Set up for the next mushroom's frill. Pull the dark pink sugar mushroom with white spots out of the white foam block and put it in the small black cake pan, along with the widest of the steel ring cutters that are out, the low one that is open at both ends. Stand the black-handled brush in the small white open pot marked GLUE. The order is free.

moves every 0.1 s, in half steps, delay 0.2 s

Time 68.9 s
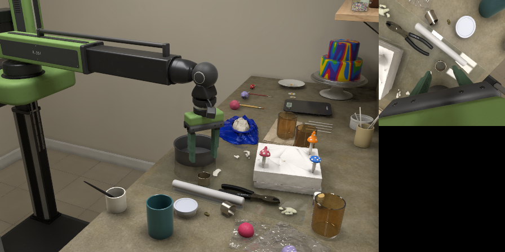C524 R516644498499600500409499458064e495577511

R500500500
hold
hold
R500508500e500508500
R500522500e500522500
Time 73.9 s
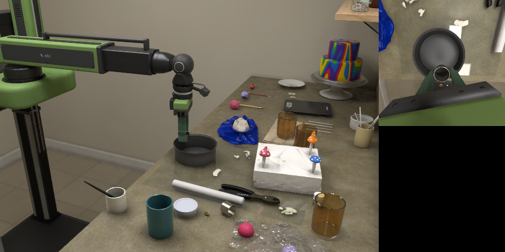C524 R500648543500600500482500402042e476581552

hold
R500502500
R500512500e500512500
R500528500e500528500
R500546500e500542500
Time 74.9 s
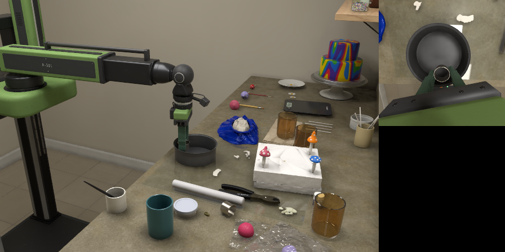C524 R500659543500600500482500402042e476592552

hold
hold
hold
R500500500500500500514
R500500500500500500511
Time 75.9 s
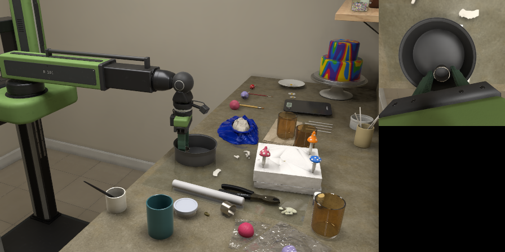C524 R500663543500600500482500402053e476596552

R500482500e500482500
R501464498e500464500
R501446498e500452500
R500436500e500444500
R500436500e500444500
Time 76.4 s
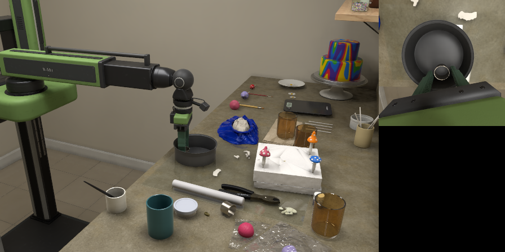C524 R500659543500600500482500402053e476591552

R500444500e500444500
R500460500e500460500
hold
hold
hold
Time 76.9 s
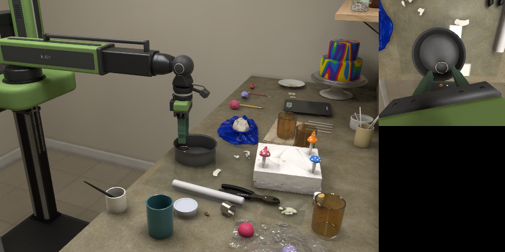C524 R500649543500600500482500402053e476581552

hold
R505500497501498498500
R530500489502492491500
R572498474507482480500
R619492451510470464500
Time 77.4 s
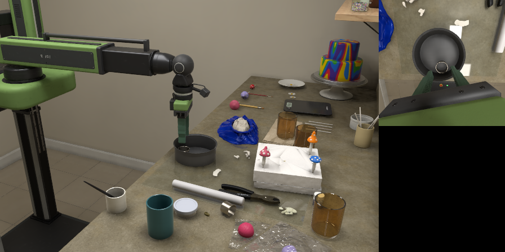C524 R501649543502600501483501401053e477581551

R664480426508462450500
R694464399503456434500
R707448374496458426500
R700432352488462424500
R678424344482472428500
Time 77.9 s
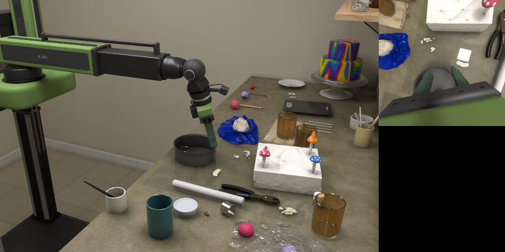C524 R534644527535593510512506401053e488581531

R645424352479480438500
R603434380480488452500
R561454421486496467500
R529474459
hold
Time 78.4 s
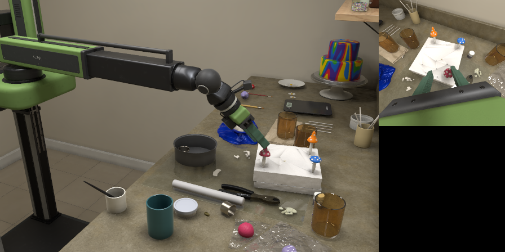C524 R563631499567574508526486404053e497581507

R503494497498500496500
R500498500
hold
hold
R500506500e500508500
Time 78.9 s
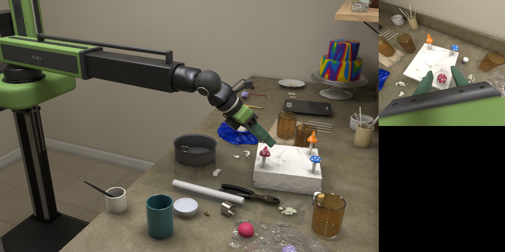C524 R564629497570571506525483405053e496581506

R500522500e500522500
R500540500e500540500
R500556500e503550500
R500560500e503556500
R500556500e500556500
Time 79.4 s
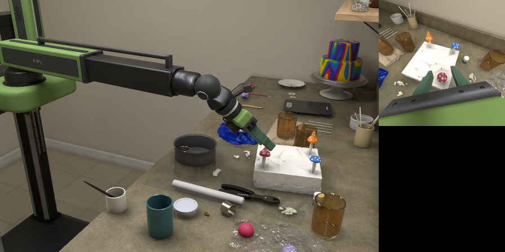C524 R564635497570571506525483405053e496587506

R500540500e500542500
hold
hold
hold
R500500500500500500475
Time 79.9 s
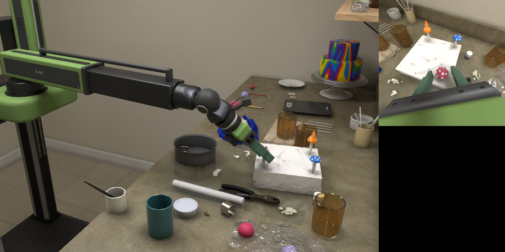C524 R564642497570571506525483405053e496595506

hold
hold
hold
hold
R500500500500500500493
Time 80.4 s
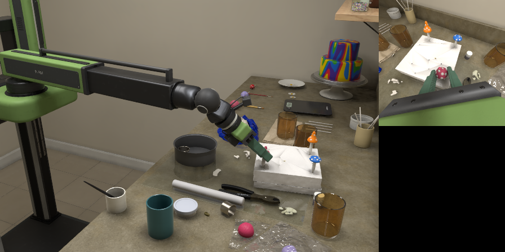C524 R564642497570571506525483405033e496595506

R500500500500500500504
hold
hold
hold
hold
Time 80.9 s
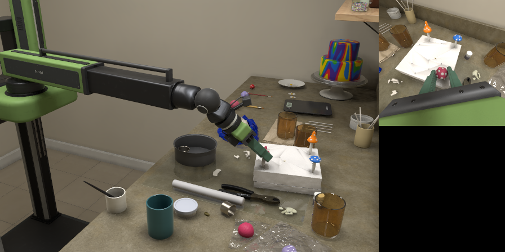C524 R564642497570571506525483405033e496595506

R500498500
R500488500e503486500
R500470500e503470500
R500450500e500454500
R500436500e496446499
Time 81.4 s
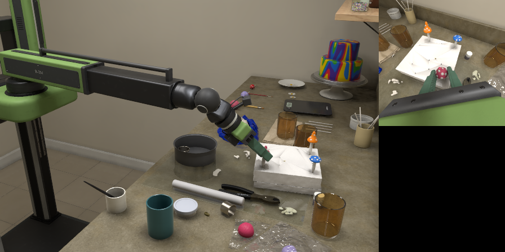C524 R564641497570571506525483405033e496593506

R500430500e493444499
R500432500e496444499
R500434500e497444500
R500440500e500444500
R500452500e508444499
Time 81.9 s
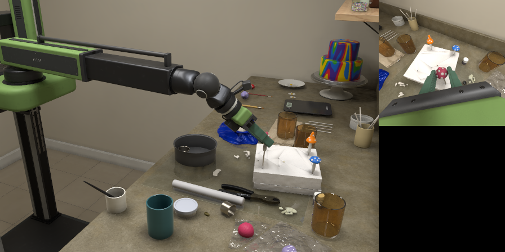C524 R564628497571570506525483405033e495581506

R500468500e507462501
hold
hold
hold
hold
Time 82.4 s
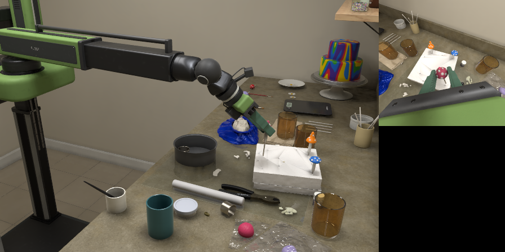C524 R564621497570571506525483405033e496573506

R497506510499498504500
R487524541497490516500
R466550584491482532500
R438574620485474552500
R408586637478470570500
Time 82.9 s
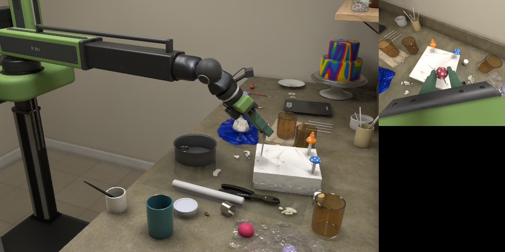C524 R562625503564576508531484406033e498573510

R383584634471472585500
R360568620463478594500
R346538603459486599500
R343502588457494595500
R356474572461500584500
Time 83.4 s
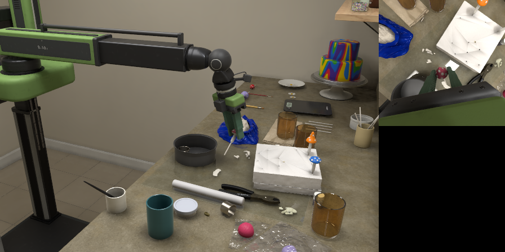C524 R538640530511599496555490417033e507573542

R380458559468502570500
R412460543478504552500
R448470527487504531500
hold
R492494504
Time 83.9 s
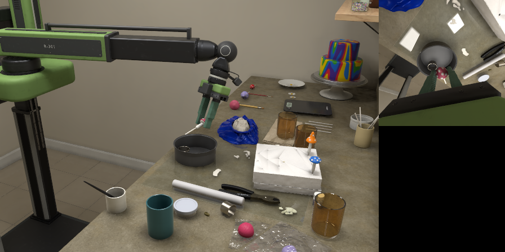C524 R514634542466591475557499418033e513573564

hold
hold
hold
hold
R500506500e502506501
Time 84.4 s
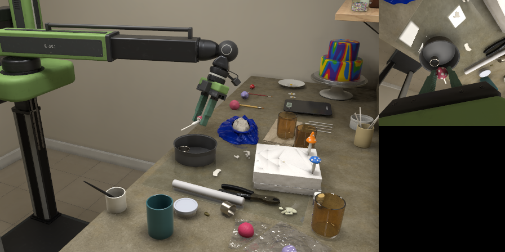C524 R513634543463590475557500418033e513573565

R500518500e502520501
R500536500e500536500
R500554500e498548499
R500568500e493554496
R500568500e493556496
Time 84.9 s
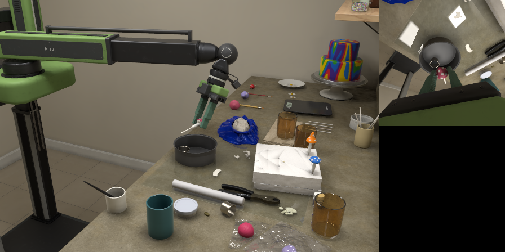C524 R513639543464590475557500418033e513578565

R500568500e497556497
R500566500e498556499
R500564500e500556500
R500564500e502556501
R500564500e500556500
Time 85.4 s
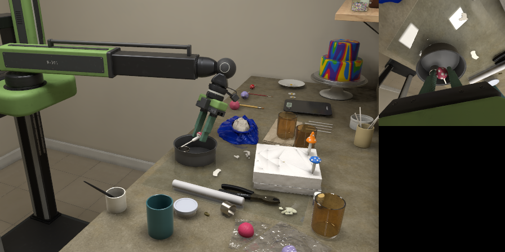C524 R513652543465590476557500418033e512591565

R500560500e503556503
R501550498e509554505
R500532500e507536504
hold
R500502500
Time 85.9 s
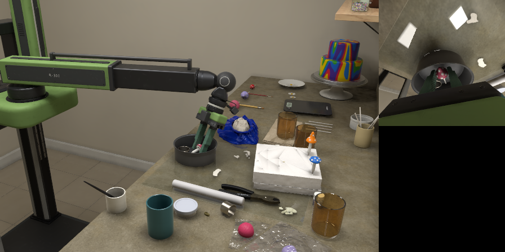C524 R513663543464590475557500418033e513602565

hold
hold
R500500500500500500514
R500500500500500500510
hold
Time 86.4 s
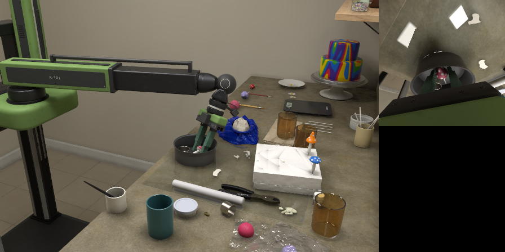C524 R513663543464590475557500418040e513603565

hold
hold
hold
R500498500
R500488500e502490501
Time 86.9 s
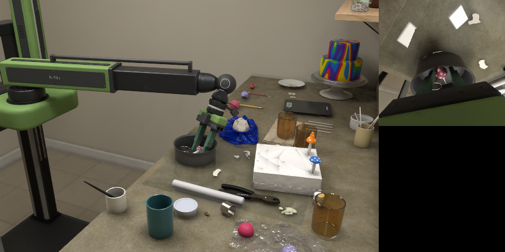C524 R513663543464590475557500418043e513603565

R500474500e502474501
R500454500e503460503
R500438500e506448505
R500430500e510444506
R500430500e506444505
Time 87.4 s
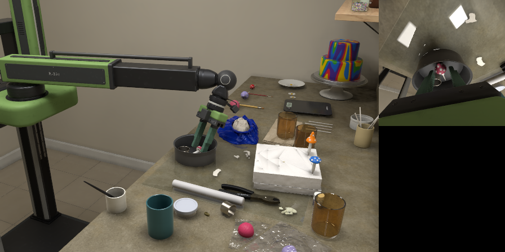C524 R513657543463589474557500418043e514597565

R500432500e505444504
R500434500e503444503
R500434500e502444501
R500440500e498444499
R500454500e494450495
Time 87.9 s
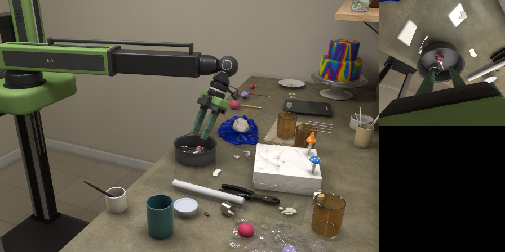C524 R513644543462589474557500418043e514584566

R501472498
hold
R500498500
hold
hold
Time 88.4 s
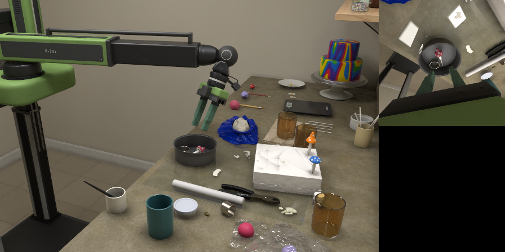C524 R513638543463590475557500418043e513578565

R500500500
hold
hold
hold
hold
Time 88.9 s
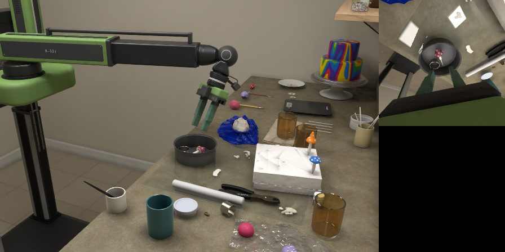C524 R513638543464590475557500418043e513578565

hold
hold
hold
hold
hold
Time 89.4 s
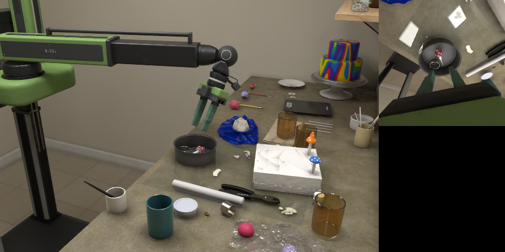C524 R513638543464590475557500418043e513578565

hold
hold
hold
hold
hold
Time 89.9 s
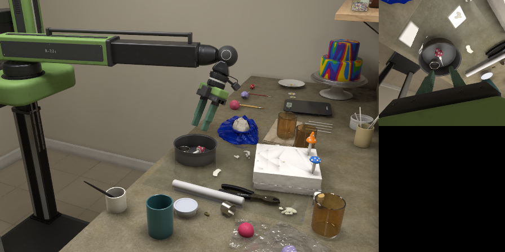C524 R513638543464590475557500418043e513578565

done
